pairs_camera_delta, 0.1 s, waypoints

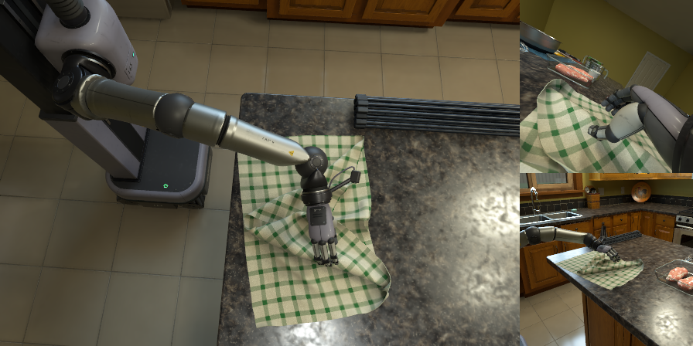R 163 170 788, 35 73 59, -19 67 -72, 40, tips 13 13 104, 17 66 106, 4 65 106, -11 66 102. Camera 1767, 0 -33 -95

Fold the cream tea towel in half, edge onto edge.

position x=+0 y=-36 z=-9 rotation rx=-0.4 ry=-0.4 rz=+0.4 grip=-1 thumb thumb_x=+0 thumb_y=+0 thumb_z=+0 index index_x=+0 index_y=+0 index_z=+0 ring ring_x=+0 ring_y=+0 ring_z=+0
